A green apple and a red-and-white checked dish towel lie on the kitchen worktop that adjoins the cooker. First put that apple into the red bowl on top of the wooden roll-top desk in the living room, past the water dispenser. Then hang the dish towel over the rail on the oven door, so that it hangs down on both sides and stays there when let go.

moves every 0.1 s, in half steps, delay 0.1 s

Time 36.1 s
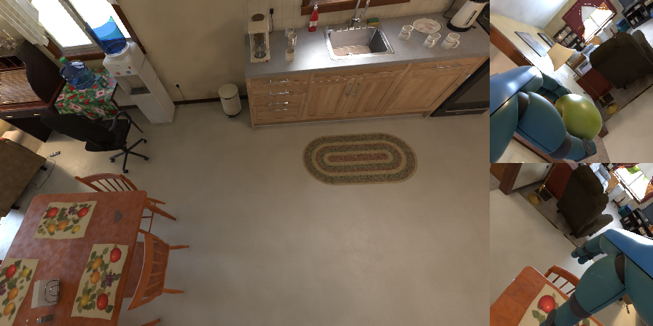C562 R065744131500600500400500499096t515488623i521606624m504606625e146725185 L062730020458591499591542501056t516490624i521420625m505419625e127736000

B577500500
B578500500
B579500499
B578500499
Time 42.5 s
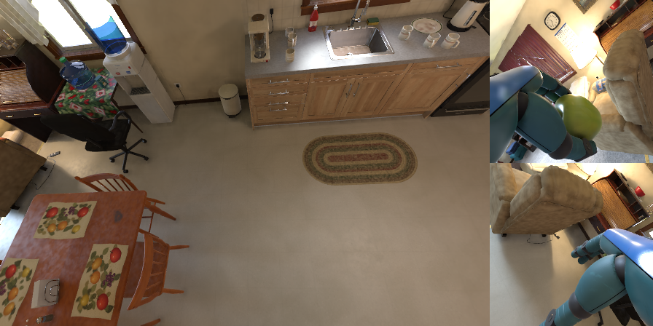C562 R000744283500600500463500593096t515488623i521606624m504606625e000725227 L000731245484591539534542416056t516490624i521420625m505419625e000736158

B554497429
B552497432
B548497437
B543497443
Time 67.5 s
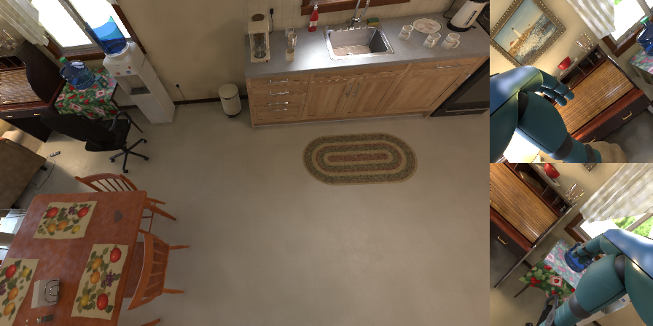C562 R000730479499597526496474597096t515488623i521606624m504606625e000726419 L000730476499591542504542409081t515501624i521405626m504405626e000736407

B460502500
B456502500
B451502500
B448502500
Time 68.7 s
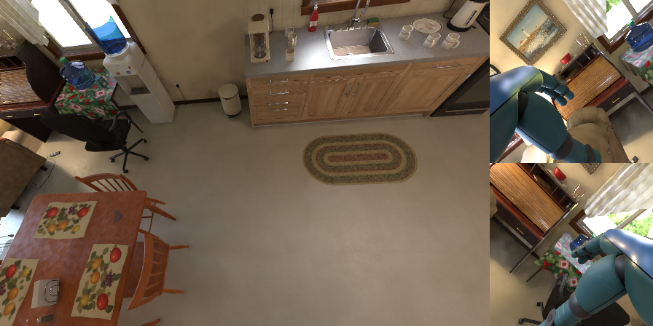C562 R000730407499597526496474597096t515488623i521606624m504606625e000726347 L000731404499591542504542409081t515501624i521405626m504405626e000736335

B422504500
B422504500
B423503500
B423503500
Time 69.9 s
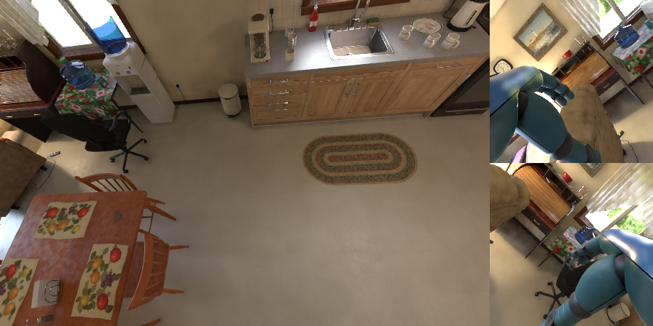C562 R000730312499597526496474596096t515488623i521606624m504606625e000726252 L000731309499591542504542409081t515501624i521405626m504405626e000736241

B439503500
B442503500
B445503500
B449502500
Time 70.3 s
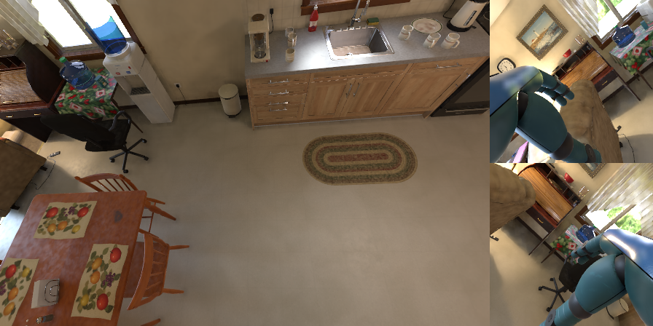C562 R000730288499597526496474596096t515488623i521606624m504606625e000726228 L000731285499591542504542409081t515501624i521405626m504405626e000736216

B453502500
B458502500
B463502500
B469501500
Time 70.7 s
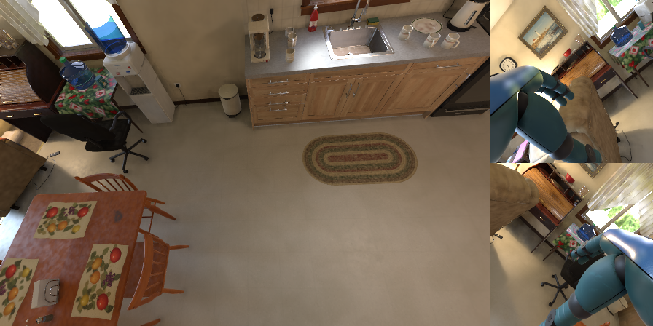C562 R000730269499597526496474596096t515488623i521606624m504606625e000726210 L000730266499591542504542410081t515501624i521405626m504405626e000736198

B473501500
B478501500
B484501500
B489501500
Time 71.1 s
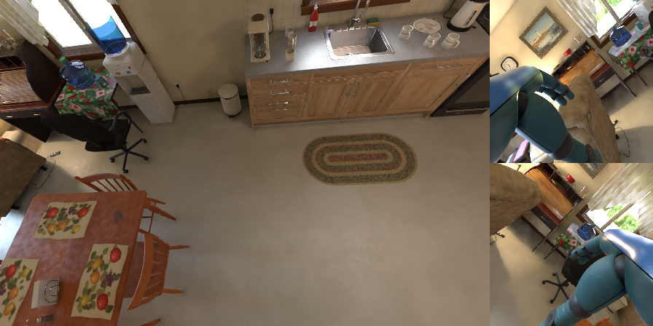C562 R000730260499597526496474596096t515488623i521606624m504606625e000726200 L000730257499591542504542409081t515501624i521405626m504405626e000736189

hold
B498499498
B500498493
B499496486
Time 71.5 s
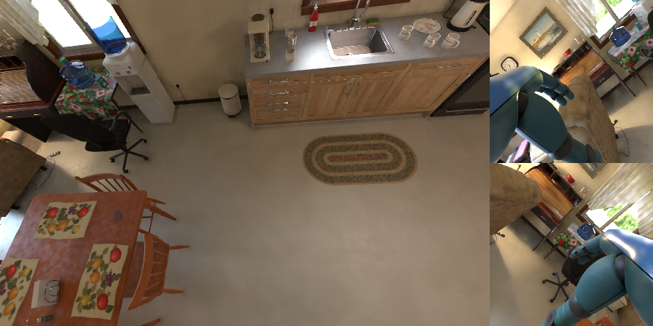C562 R000730259499597526496474597096t515488623i521606624m504606625e000726198 L000731256499591542504542409081t515501624i521405626m504405626e000736188

B498495478
B497493471
B496492464
B495490458
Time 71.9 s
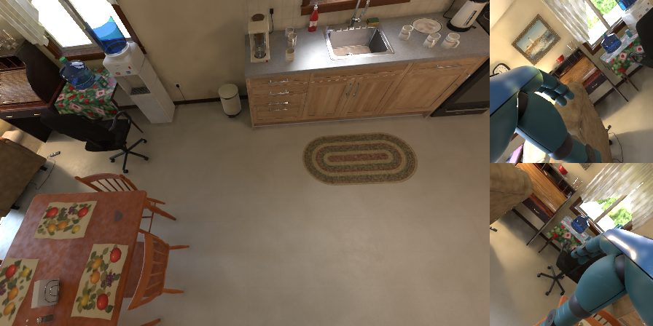C562 R000730254501597526504474597096t515488623i521606624m504606625e000726188 L000731258502591542496542409081t515501624i521405626m504405626e000736196

B494489451
B493487444
B493486439
B492485434
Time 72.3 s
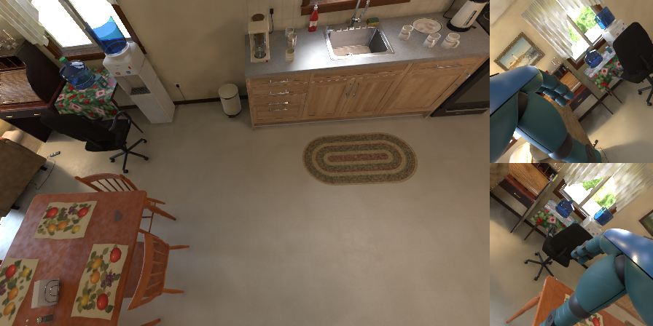C562 R000730243505597525519474595096t515488623i521606624m504606625e007726167 L000731258509591541482542411081t515501624i521405626m504405626e000736208

B491484430
B491483425
B491482421
B490481419
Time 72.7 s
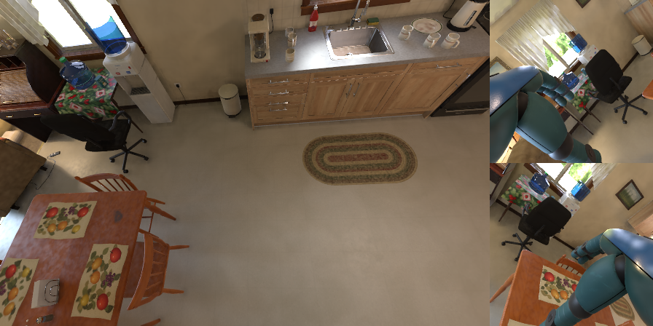C562 R000730220510597524539474588096t515488623i521606624m504606625e022726134 L000731251517591538464542417081t515501624i521405626m504405626e000736220

B489481417
B489481414
B489480413
B489479411
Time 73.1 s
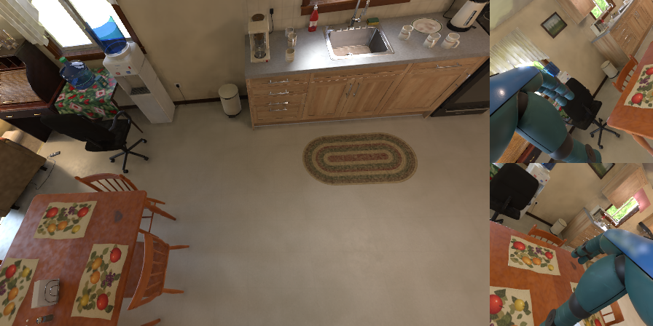C562 R013730187516597520559474576096t515488623i521606624m504606625e030726093 L000731233526591533445542428081t515501624i521405626m504405626e000736225

B489480411
B489481413
B489480413
B489480415
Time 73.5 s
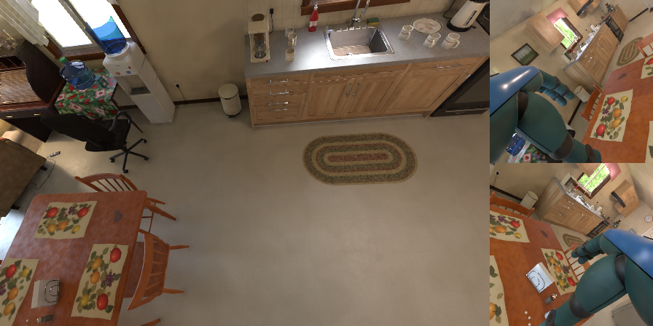C562 R036730145520597516577474559096t515488623i521606624m504606625e029726050 L000731205533591525428542445081t515501624i521405626m504405626e000736221

B489481416
B490482419
B491483423
B491484428
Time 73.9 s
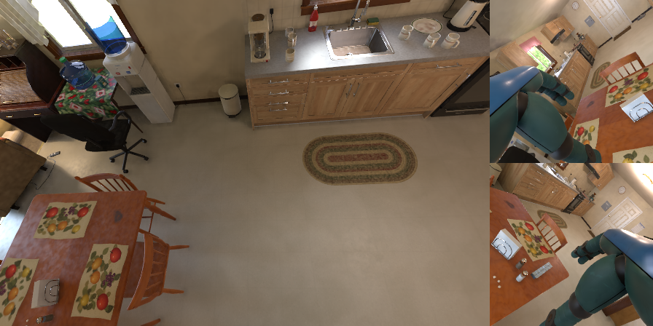C562 R046730102524597511588474539096t515488623i521606624m504606625e017726011 L016731171539591517417542463081t515501624i521405626m504405626e000736209

B492484432
B492485437
B493487442
B494489448
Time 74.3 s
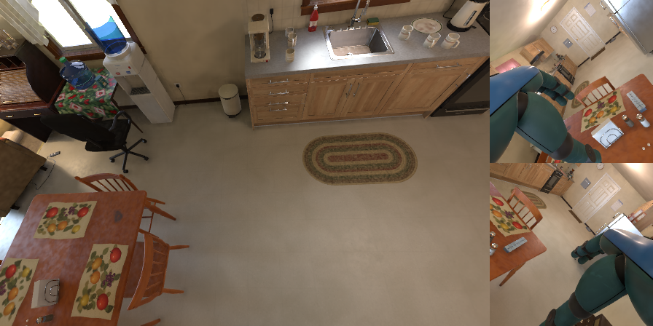C562 R047730067525597506594474522096t515488623i521606624m504606625e002726000 L030731140541591510412542479081t515501624i521405626m504405626e000736195

B495489453
B495491461
B496492467
B497494474
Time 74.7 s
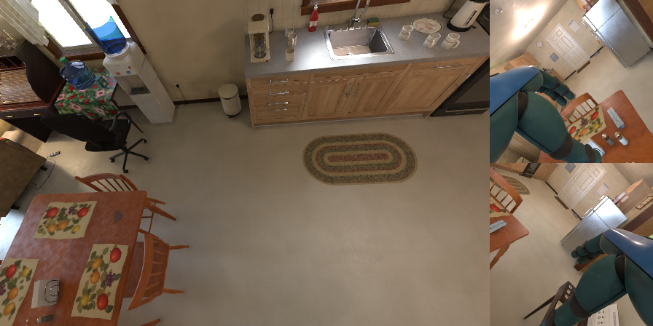C562 R044730045526597503596474511096t515488623i521606624m504606625e000726000 L037730120542591505410542490081t515501624i521405626m504405626e000736184

B498495481
B499498489
hold
hold
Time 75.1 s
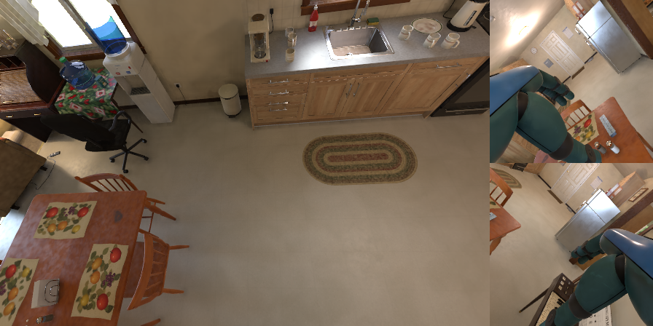C562 R043730038526597502596474507096t515488623i521606624m504606625e000726000 L038730113542591503410542493081t515501624i521405626m504405626e000736180

hold
hold
hold
hold
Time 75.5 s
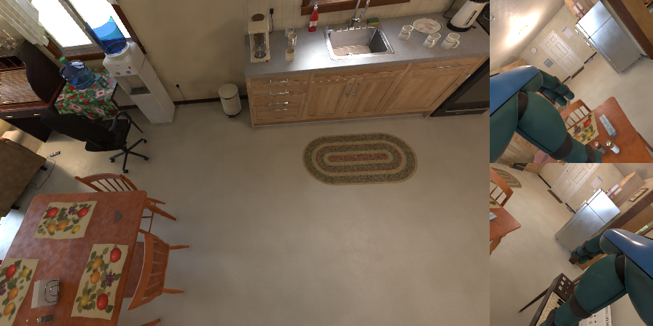C562 R043730039526597502596474507096t515488623i521606624m504606625e000726000 L038731114542591503410542493081t515501624i521405626m504405626e000736180

hold
hold
hold
hold
B504499499
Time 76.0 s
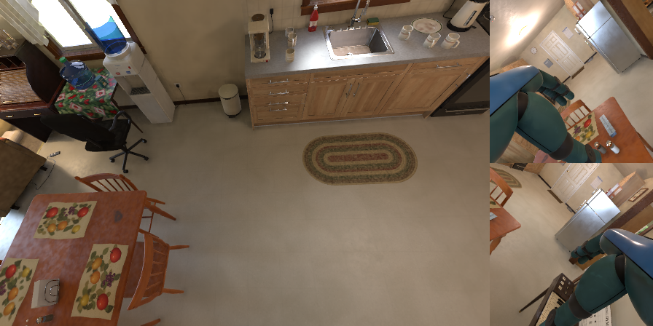C562 R043730039526597502596474507096t515488623i521606624m504606625e000726000 L038731114542591503410542493081t515501624i521405626m504405626e000736180

B515495498
B529490496
B541486493
B551482492
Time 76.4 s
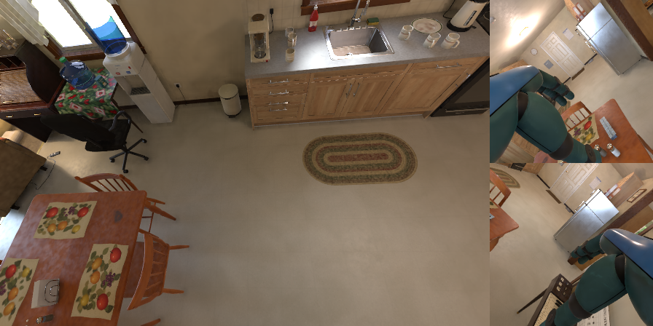C562 R049729037527596501596473507096t515488623i521606624m504606625e000726000 L044730112543590502410543494081t515501624i521405626m504405626e000736176

B556480491
B558479491
B554482491
B547484492
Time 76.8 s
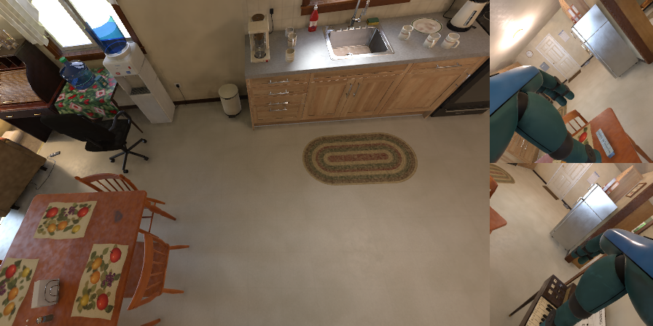C562 R075731025525597501597475504096t515488623i521606624m504606625e015726000 L072731100542591501409542496081t515501624i521405626m504405626e006736167

B536488494
B522493497
B509498499
B505500499
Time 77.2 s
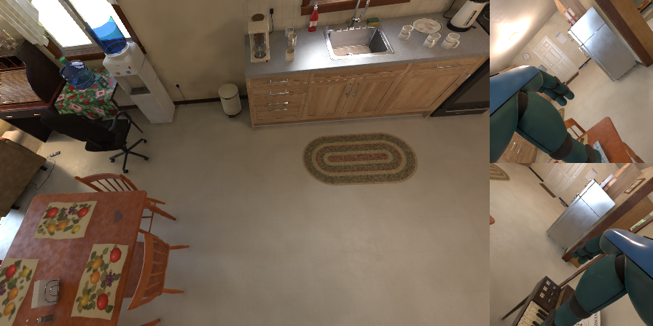C562 R088731018525597501597475503096t515488623i521606624m504606625e025726000 L086731093542591501409542497081t515501624i521405626m504405626e017736164

B509500500
B516500500
B523500500
B529500500
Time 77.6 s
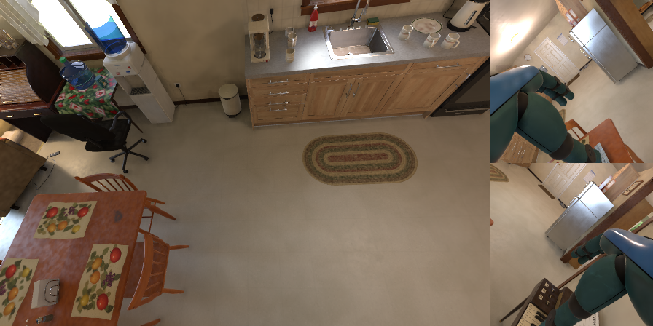C562 R089729020527596501596473503096t515488623i521606624m504606625e031726000 L087730095543590500410543497081t515501624i521405626m504405626e024736164

B536499500
B541500500
B546500500
B552500500
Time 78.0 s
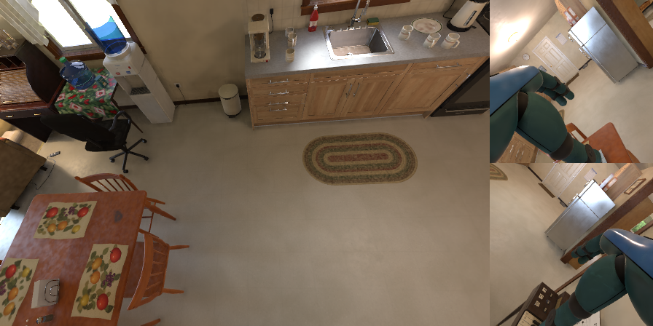C562 R107730019526597501597474503096t515488623i521606624m504606625e048726000 L105731094542591501409542498081t515501624i521405626m504405626e041736164

B555500500
B560501500
B564500500
B568500500
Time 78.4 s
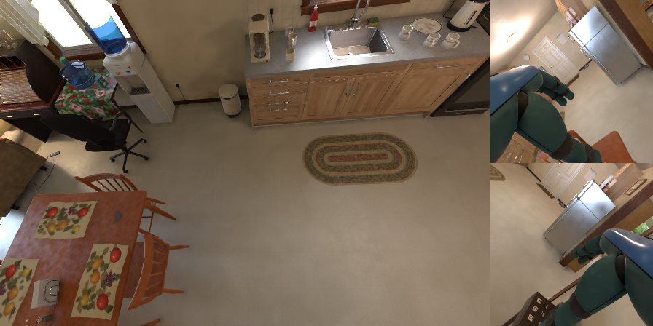C562 R130730020526597501597474503096t515488623i521606624m504606625e072726000 L128730095542591501409542497081t515501624i521405626m504405626e065736165

B570500500
B573500500
B574500500
B576500500
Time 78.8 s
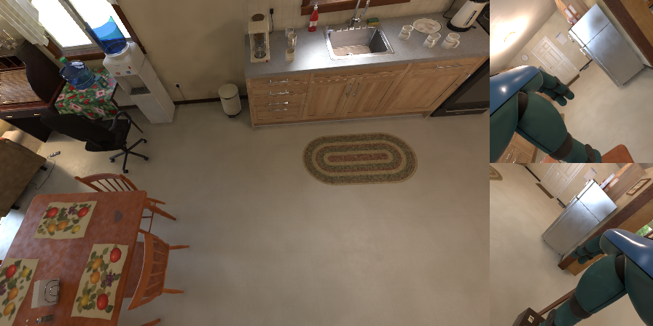C562 R160730021526597501597474503096t515488623i521606624m504606625e102726000 L158731096542591501409542497081t515501624i521405626m504405626e095736165

B576500500
B576500500
B577500500
B575500500
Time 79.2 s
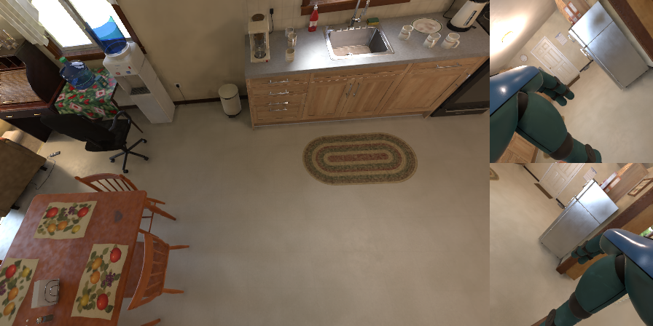C562 R192730021526597501597474503096t515488623i521606624m504606625e134726000 L191731097542591501409542497081t515501624i521405626m504405626e127736166

B574500500
B573500499
B570500499
B566500500
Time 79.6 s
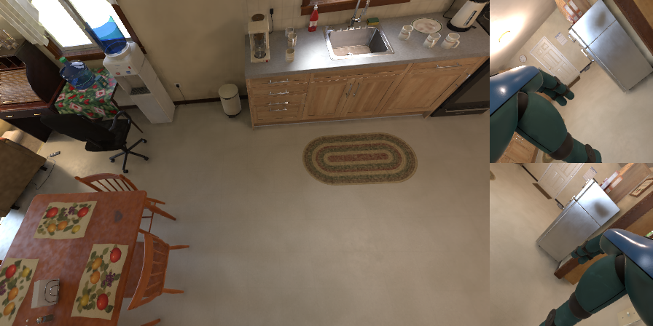C562 R223730022526597501597474502096t515488623i521606624m504606625e165726000 L221731097542591501409542498081t515501624i521405626m504405626e158736167

B563500500
B559500500
B556500500
B551500500
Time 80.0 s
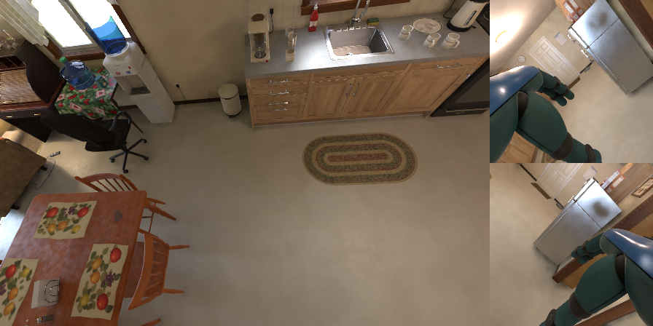C562 R249730022526597501597474502096t515488623i521606624m504606625e190726000 L248731098542591501409542498081t515501624i521405626m504405626e183736167

B546500500
B541500500
B535500500
B529500500
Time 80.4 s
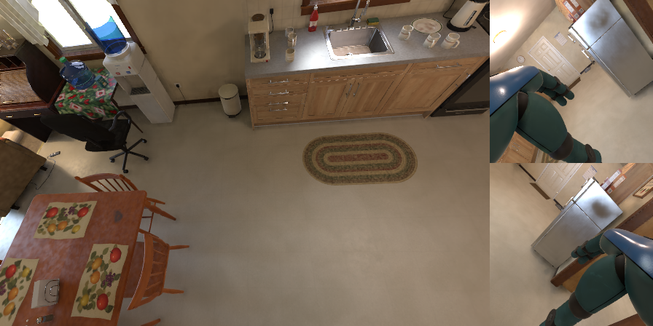C562 R268730023526597501597474502096t515488623i521606624m504606625e207726000 L267731098542591501409542498081t515501624i521405626m504405626e200736168

B522500500
B516500500
B510500500
B505500500
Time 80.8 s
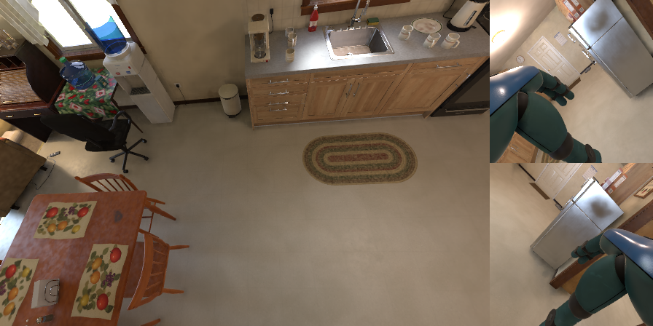C562 R276730023526597501597474502096t515488623i521606624m504606625e215726000 L275731098542591501409542498081t515501624i521405626m504405626e208736168

B504500500
B508500500
B515500500
B523500500
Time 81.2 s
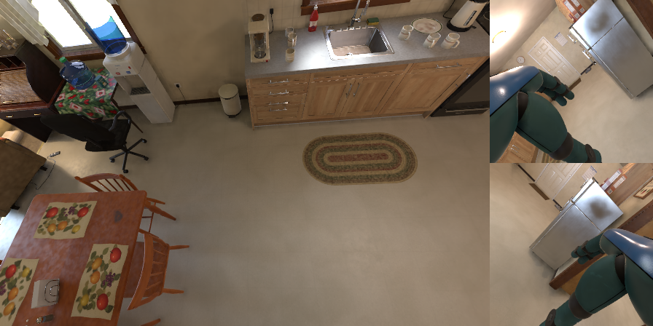C562 R278729023526596501596474502096t515488623i521606624m504606625e218726000 L276730098543590501410543498081t515501624i521405626m504405626e211736168

B529500500
B535500501
B540500501
B546500501
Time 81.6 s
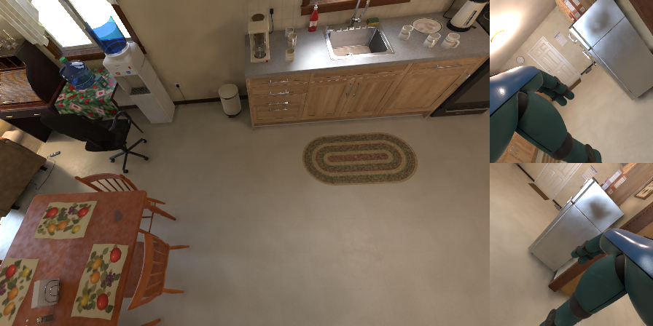C562 R292730024526597501597474503096t515488623i521606624m504606625e232726000 L290731099542591501409542497081t515501624i521405626m504405626e225737168

B551500500
B555500500
B561500501
B564500501
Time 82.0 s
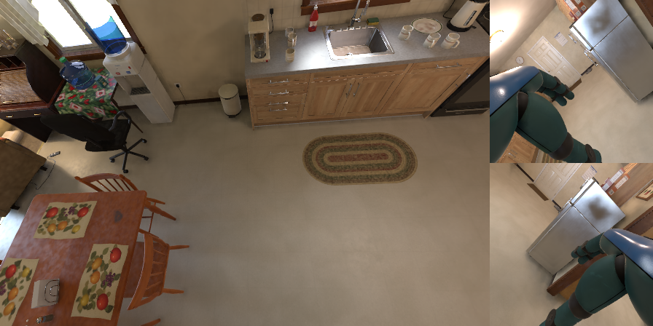C562 R313730024526597501597474503096t515488623i521606624m504606625e256726000 L311730100542591501409542497081t515501624i521405626m504405626e248736169

B567500501
B570500501
B573500501
B575500500
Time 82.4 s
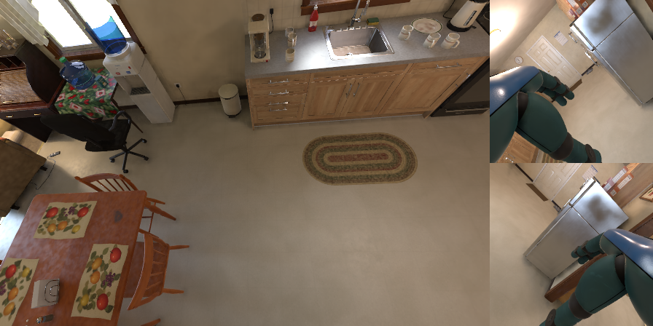C562 R342730025526597501597474503096t515488623i521606624m504606625e285726000 L340731101542591501409542497081t515501624i521405626m504405626e277736170

B576500500
B576500501
B577500501
B575500501
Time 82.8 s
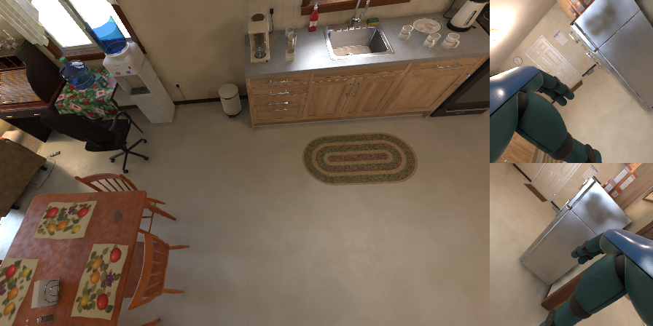C562 R374730027526597501597474503096t515488623i521606624m504606625e317726000 L372731102542591501409542497081t515501624i521405626m504405626e308736171

B575500501
B575500501
B571500501
B569500501
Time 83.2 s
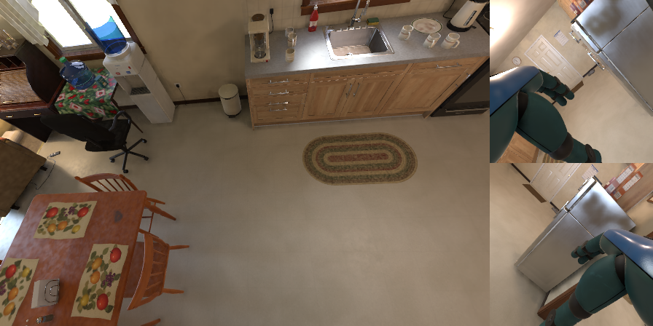C562 R405730028526597501597474503096t515488623i521606624m504606625e348726000 L403731103542591501409542497081t515501624i521405626m504405626e339736172

B566500501
B563500500
B558500500
B553500501
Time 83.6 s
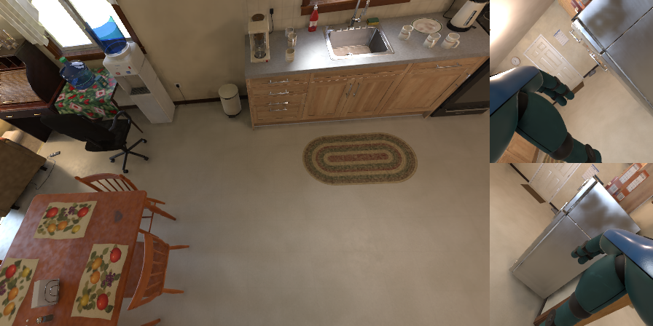C562 R433730029526597501597474504096t515488623i521606624m504606625e375726000 L430731104542591501409542497081t515501624i521405626m504405626e365736173

B548500501
B544500500
B538500500
B532500501
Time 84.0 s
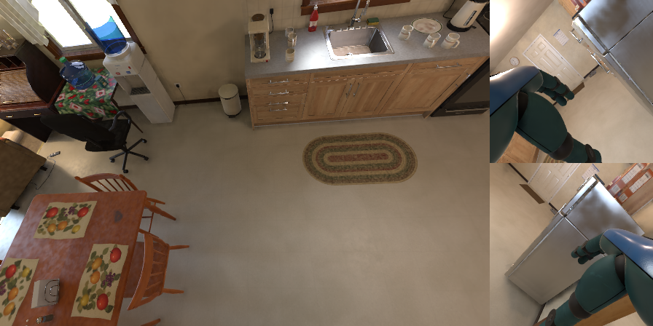C562 R452730030526597501597474504096t515488623i521606624m504606625e393726000 L450731105542591501409542496081t515501624i521405626m504405626e383736174

B525500501
B520500500
B513500500
B507500500
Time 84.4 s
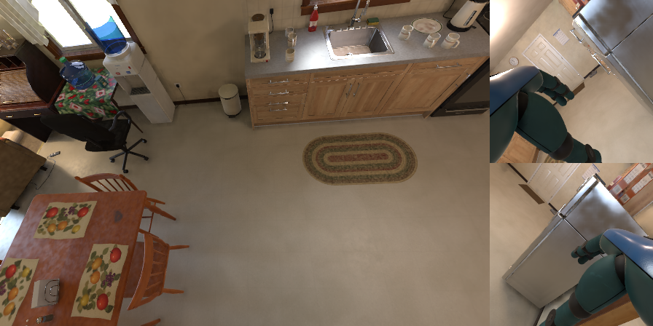C562 R463730030526597501597474504096t515488623i521606624m504606625e402726000 L460731106542591501409542496081t515501624i521405626m504405626e392736174

B504500501
B507501505
B514502510
B522503514
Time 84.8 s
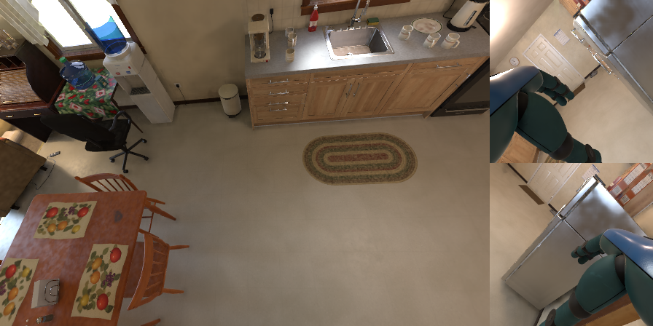C562 R464729032526596501596474505096t515488623i521606624m504606625e407726000 L461730107543591502410543495081t515501624i521405626m504405626e394736176

B529504518
B536505523
B542505528
B549506532
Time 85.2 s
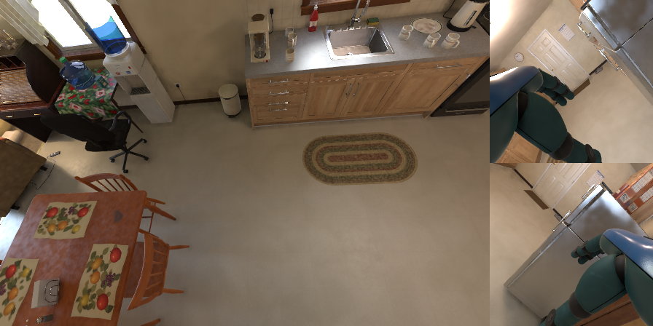C562 R480730043526597503596474510096t515488623i521606624m504606625e428726000 L472731117542591504410542490081t515501624i521405626m504405626e401737183

B553507535
B558509537
B563509541
B566510543
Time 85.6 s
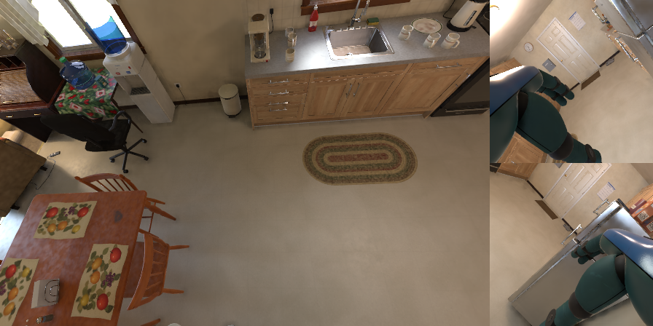C562 R503730064525597506594474520096t515488623i521606624m504606625e461726000 L488730137542591509411542481081t515501624i521405626m504405626e411736196

B569510545
B573511547
B574511548
B575512549
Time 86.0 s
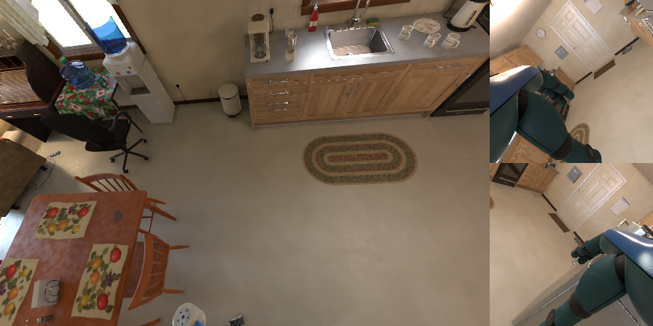C562 R531730095524597509591474532096t515488623i521606624m504606625e500726011 L506730166540591514415542469081t515501624i521405626m504405626e421736213

B576512550
B575511549
B573511547
B571511546
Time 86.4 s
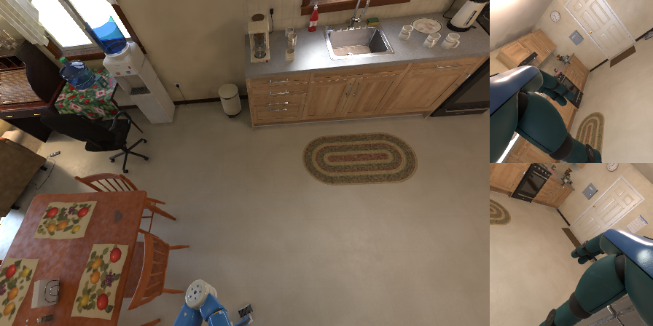C562 R555730132523597512585474545096t515488623i521606624m504606625e536726044 L520731198537591519420542457081t515501624i521405626m504405626e430736233

B567510544
B565509543
B561509540
B556508537
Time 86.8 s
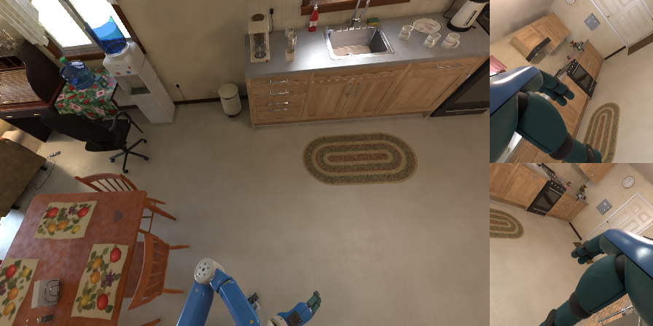C562 R572730167521597515579474556096t515488623i521606624m504606625e564726077 L529731229535591524426542448081t515501624i521405626m504405626e435736252

B551507533
B546506530
B539505526
B533504521
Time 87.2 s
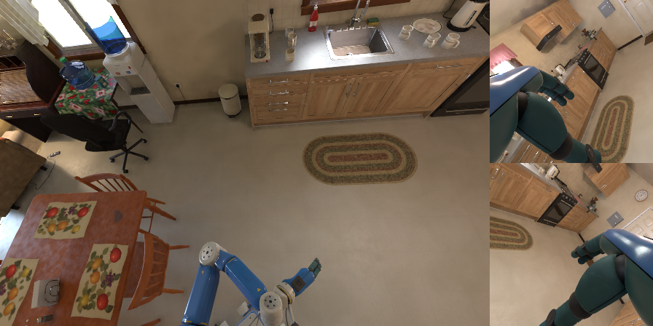C562 R582730195519597517573474563096t515488623i521606624m504606625e581726102 L533731253532591527431542441081t515501624i521405626m504405626e437736265

B526503516
B519503512
B511502508
B505500503
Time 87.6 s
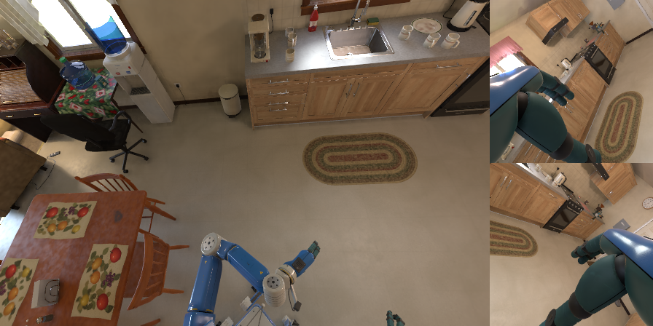C562 R585730209519597517571474566096t515488623i521606624m504606625e588726113 L534731264531591528434542438081t515501624i521405626m504405626e438736271

B503499501
B505499500
B508500499
B512499499
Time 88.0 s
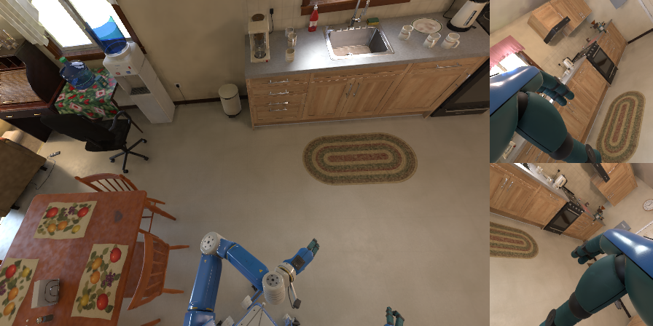C562 R586729209519597518570474566096t515488623i521606624m504606625e589726115 L534730264531591529434542438081t515501624i521405626m504405626e439736272

B517498499
B521498499
B525498499
B528498499
